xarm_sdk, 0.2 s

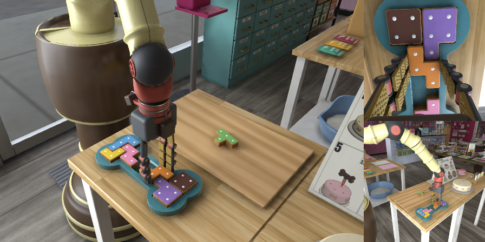R 486 -478 40, 0 0 -100, -41 -91 0, 50. Camera 713 -966 569, -26 77 -58, 94 33 1
arm.set_servo_cartesian([485.9, -477.9, 40.4, 179.9, 0.1, -24.1])
arm.set_gripper_position(322)

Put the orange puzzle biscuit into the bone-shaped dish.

arm.set_servo_cartesian([485.6, -478.1, 39.2, 179.9, 0.1, -24.1])
arm.set_gripper_position(285)
